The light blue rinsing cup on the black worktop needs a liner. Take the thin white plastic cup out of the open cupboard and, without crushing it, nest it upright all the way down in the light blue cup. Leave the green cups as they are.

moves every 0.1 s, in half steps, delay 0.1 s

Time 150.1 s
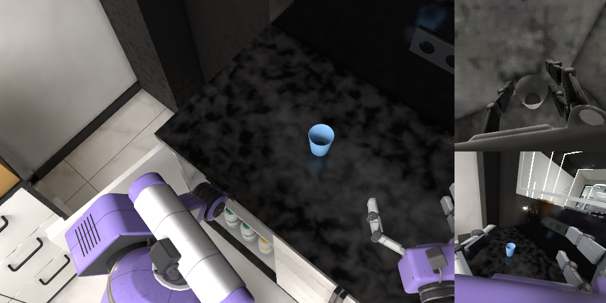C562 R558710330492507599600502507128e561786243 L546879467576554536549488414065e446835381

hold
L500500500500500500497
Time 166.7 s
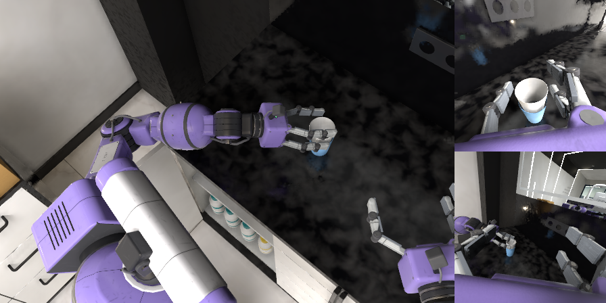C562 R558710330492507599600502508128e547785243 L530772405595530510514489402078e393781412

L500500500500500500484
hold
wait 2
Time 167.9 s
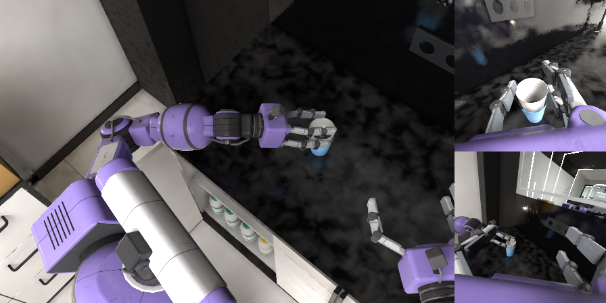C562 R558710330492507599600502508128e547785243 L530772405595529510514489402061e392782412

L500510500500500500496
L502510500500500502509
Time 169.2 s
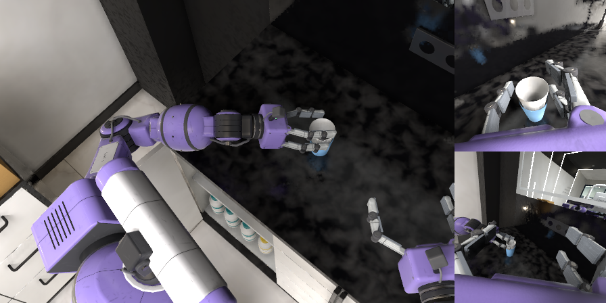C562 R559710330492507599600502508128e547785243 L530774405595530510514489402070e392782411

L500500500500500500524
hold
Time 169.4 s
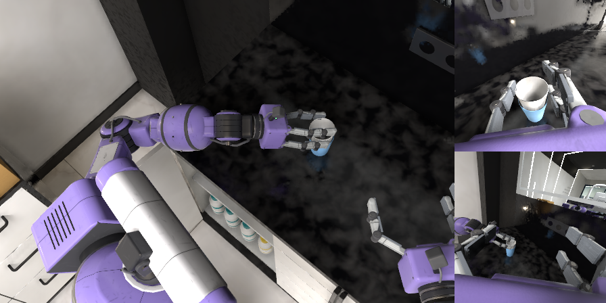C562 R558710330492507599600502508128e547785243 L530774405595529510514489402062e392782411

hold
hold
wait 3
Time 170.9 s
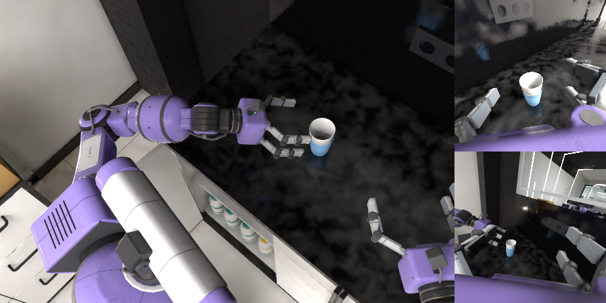C562 R558710330492507599600502508128e547785243 L516765403593535509514489402128e381772415

L454458493496504524500
L462466493497502518500
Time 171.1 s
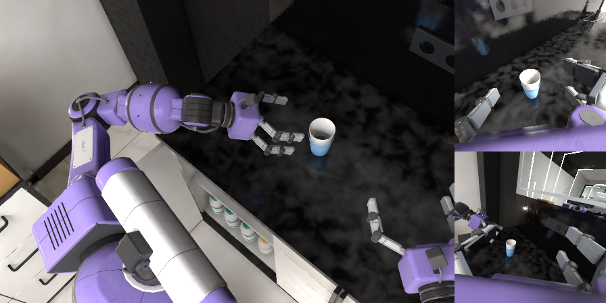C562 R558710330492507599600502508128e547785243 L509759402589546507514488402128e378761418

L476480496497502512500
L490492499
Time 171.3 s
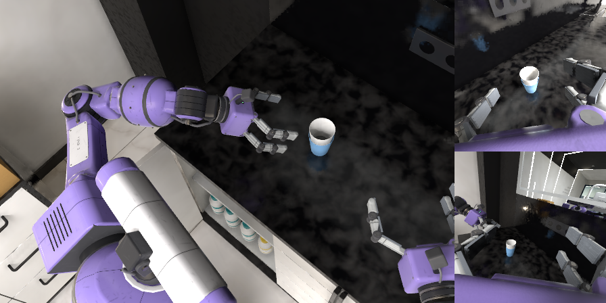C562 R558710330492507599600502508128e547785243 L505756401586551506514488402128e376754419

hold
L500498500500500502500
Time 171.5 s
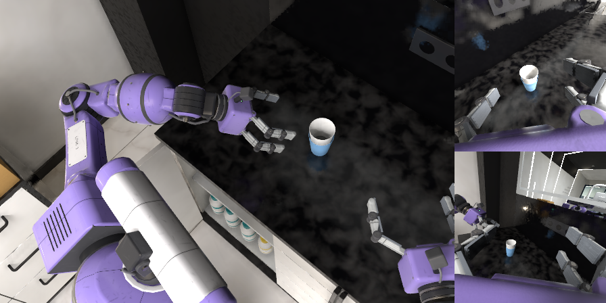C562 R558710330492507599600502508128e547785243 L505756401585552505514488402128e375752419

hold
hold
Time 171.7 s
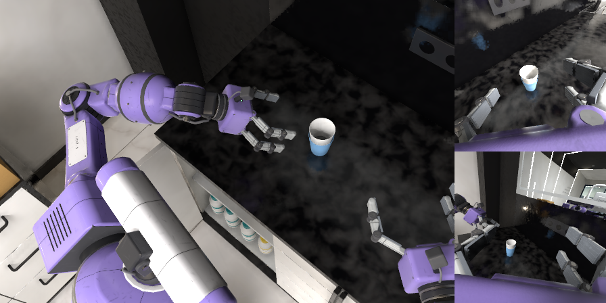C562 R558710330492507599600502508128e547785243 L505756401585552505514488402128e376751419

hold
hold
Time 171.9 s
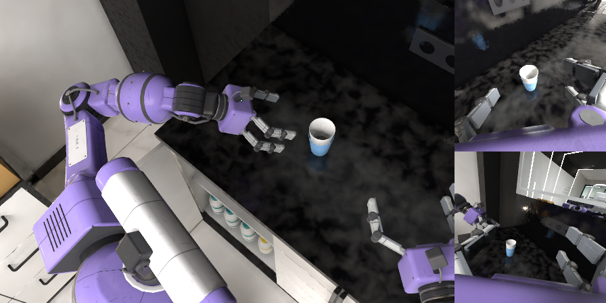C562 R558710330492507599600502508128e547785243 L505755401585553505514488402128e376751419

hold
hold
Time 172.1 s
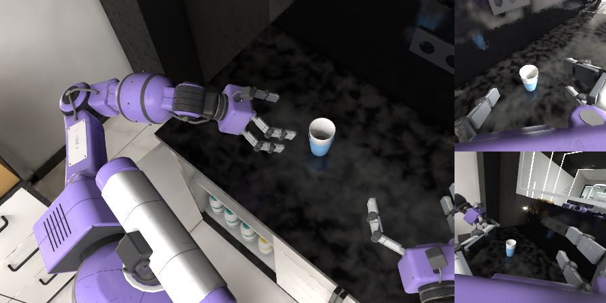C562 R558710330492507599600502508128e547785243 L505755401585553505514488402128e376751419

hold
hold
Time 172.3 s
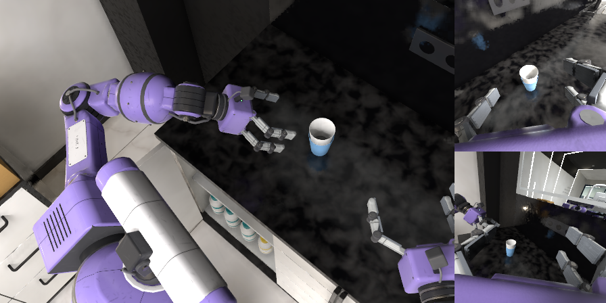C562 R558710330492507599600502508128e547785243 L505755401585553505514488402128e376751419

hold
hold
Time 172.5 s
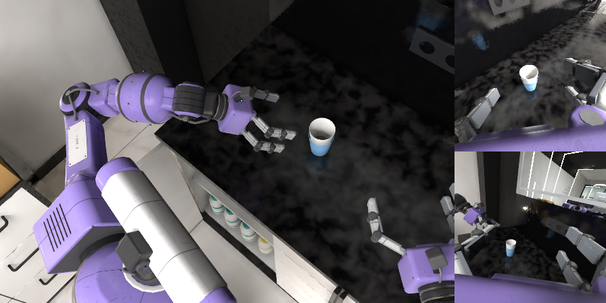C562 R558710330492507599600502508128e547785243 L505755401585553505514488402128e376751419

done
